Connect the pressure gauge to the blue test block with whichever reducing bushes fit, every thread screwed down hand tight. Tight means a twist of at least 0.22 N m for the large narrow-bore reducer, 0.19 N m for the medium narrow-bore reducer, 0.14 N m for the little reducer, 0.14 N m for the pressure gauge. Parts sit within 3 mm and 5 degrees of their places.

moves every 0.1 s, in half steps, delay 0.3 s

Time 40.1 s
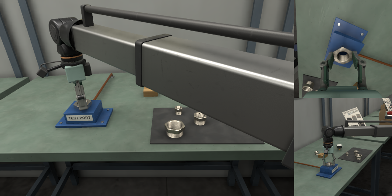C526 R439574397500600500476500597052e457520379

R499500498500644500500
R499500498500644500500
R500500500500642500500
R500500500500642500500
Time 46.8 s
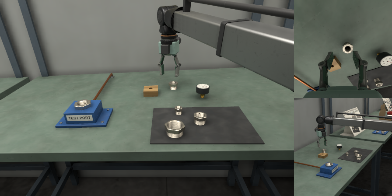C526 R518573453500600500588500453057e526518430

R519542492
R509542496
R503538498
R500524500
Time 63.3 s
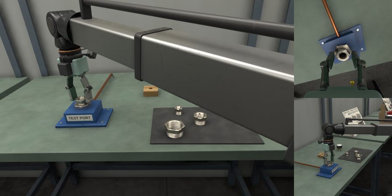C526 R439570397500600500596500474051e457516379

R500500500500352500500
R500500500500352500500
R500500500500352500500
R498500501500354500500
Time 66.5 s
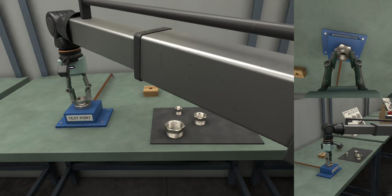C526 R439570397500600500400500497036e456516379

R500502500500642500500
R500502500500642500500
R500502500500644500500
R500502500500644500500
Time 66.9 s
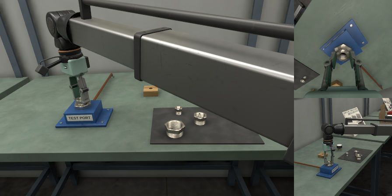C526 R439570397500600500433500574036e456516379

R500502500500644500500
R500502500500644500500
R500502500502644499500
R500502500502644499500
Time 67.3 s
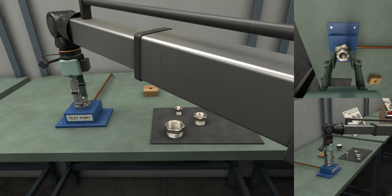C526 R439570397500600500502500600036e457516379

R500502500500644500500
R500502500500642500500
R500502500500642500500
R499502498500644500500
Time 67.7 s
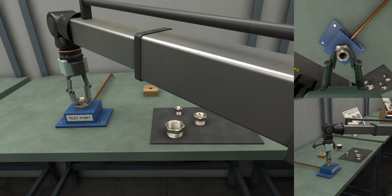C526 R439570397500600500584500555036e457516379

R499502498500644500500
R499502498500644500500
R500502500500644500500
R500502500500644500500
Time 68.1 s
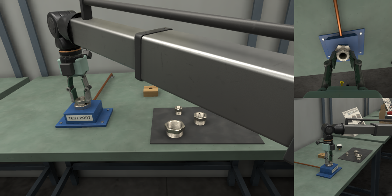C526 R439570397500600500598500483036e457516379

R500502500500644500500
R500502500500636500500
R500502500500600500500
R500500500500556500514
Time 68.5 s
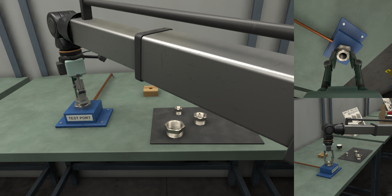C526 R439570397500600500540500409036e457516379

R500500500500522500500
hold
R500500500
R500500500500492500500
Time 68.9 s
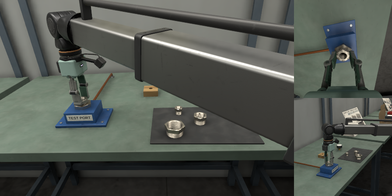C526 R439570397500600500477500403037e457516379

R500500500500450500500
R500500500500404500500
R500500500500368500500
R500500500500356500500
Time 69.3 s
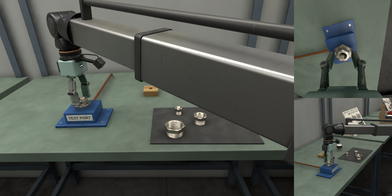C526 R439570397500600500474500403051e457516379

R500500500500354500500
R500500500499354498500
R500500500499352498500
R500500500500352500500
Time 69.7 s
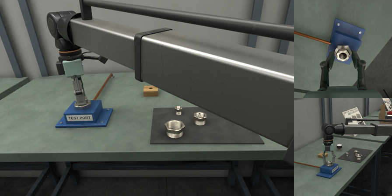C526 R439570397500600500541500409051e457516379

R500500500500352500500
R500500500500354500500
R500500500500354500500
R500500500500352500500
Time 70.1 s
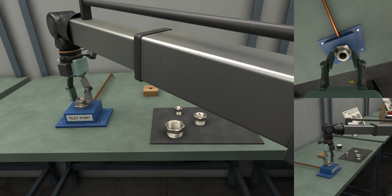C526 R439570397500600500597500474051e457516379

R500500500500352500500
R500500500500352500500
R500500500500354500500
R500500500500354500500
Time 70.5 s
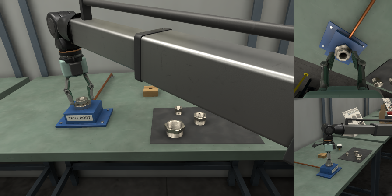C526 R439570397500600500581500559051e457516379

R500500500500352500500
R500500500500352500500
R500500500500352500500
R500500500500354500500
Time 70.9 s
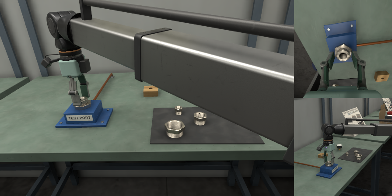C526 R439570397500600500506500600051e457516379

R500500500500354500500
R500500500500354500500
R500500500500364500500
R500500500500382500460
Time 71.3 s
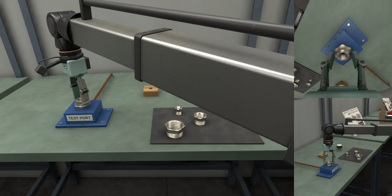C526 R439570397500600500426500567051e457516379

R500500500500422500460
R500500500500460500460
R500500500500488500460
R500500500500498500463
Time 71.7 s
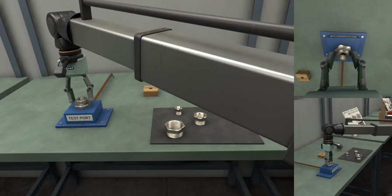C526 R439570397500600500400500491051e457516379

hold
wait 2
R500502500500548500500
R500502500500596500500
R500502500500632500500
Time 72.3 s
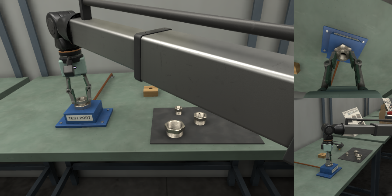C526 R439570397500600500403500474036e457516379

R500502500500642500500
R500502500500644500500
R500502500500644500500
R500502500500642500500
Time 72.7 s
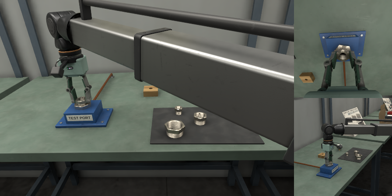C526 R439570397500600500402500518036e457516379

R500502500500642500500
R500502500500644500500
R500502500500644500500
R500502500500644500500
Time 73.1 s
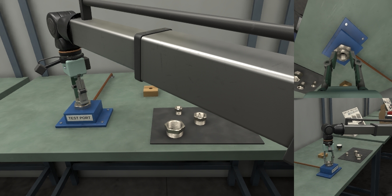C526 R439570397500600500450500586036e457516379

R500502500500644500500
R500502500500644500500
R500502500500644500500
R500502500500644500500
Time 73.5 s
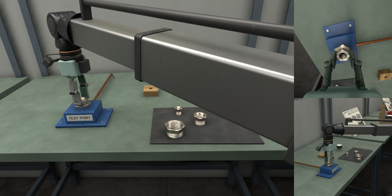C526 R439570397500600500533500594036e457516379

R499502498500644500500
R499502498500642500500
R499502498500642500500
R499502498500642500500
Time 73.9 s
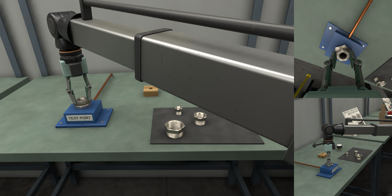C526 R439570397500600500589500545036e457516379

R499502498500644500500
R499502498500644500500
R500502500500644500500
R500502500500644500500
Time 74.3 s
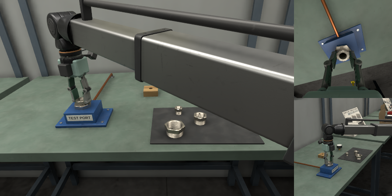C526 R439570397500600500588500452036e457516379

R500502500500636500500
R499502498500600500500
R499502498500558500514
hold
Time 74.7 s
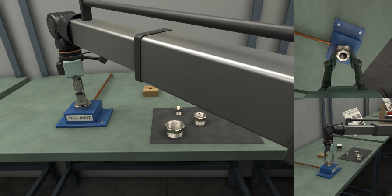C526 R439570397500600500520500402036e457516379

hold
hold
R501498502500492500500
R501498502500450500500
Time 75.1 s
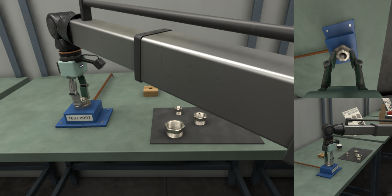C526 R439571397500600500475500403046e457517379

R501498502500404500500
R500500500500368500500
R500500500500356500500
R500500500500354500500
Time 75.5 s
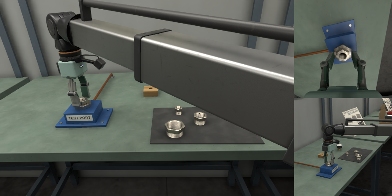C526 R439571397500600500482500402051e457517379

R500500500500354500500
R500500500500352500500
R500500500500352500500
R500500500499352498500
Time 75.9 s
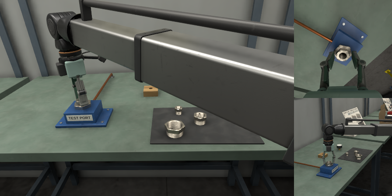C526 R439571397500600500560500420051e457517379

R500500500499354498500
R500500500500354500500
R500500500500352500500
R500500500500352500500
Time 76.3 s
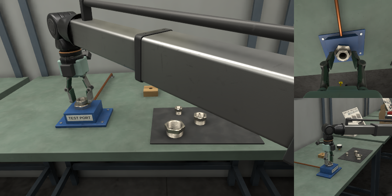C526 R439571397500600500599500485051e457517379

R500500500500352500500
R500500500500354500500
R500500500500354500500
R500500500500352500500
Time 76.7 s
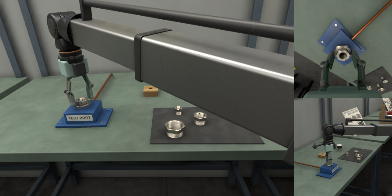C526 R439570397500600500566500575051e457517379

R500500500500356500500
R500500500500382500500
R500500500500414500460
R500500500500450500460
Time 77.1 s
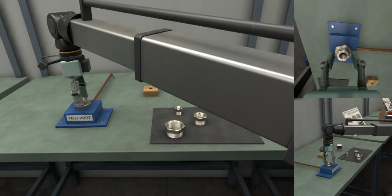C526 R439570397500600500495500600051e457516379

R500500500500478500460
R500500500500494500460
R500502500500500500490
R500502500500500500490
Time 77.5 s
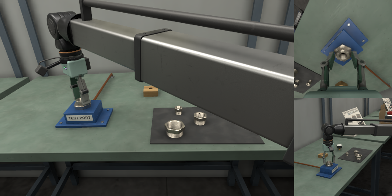C526 R439570397500600500431500573043e457516379

R500502500500500500490
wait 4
R500502500500548500500
R500502500500596500500
R500502500500632500500
R500502500500640500500
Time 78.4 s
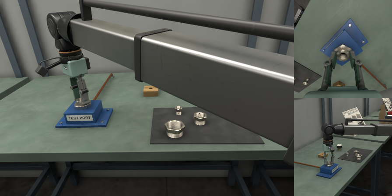C526 R439570397500600500430500571036e457516379

R500502500500642500500
R500502500500644500500
R500502500500644500500
R499502498500644500500
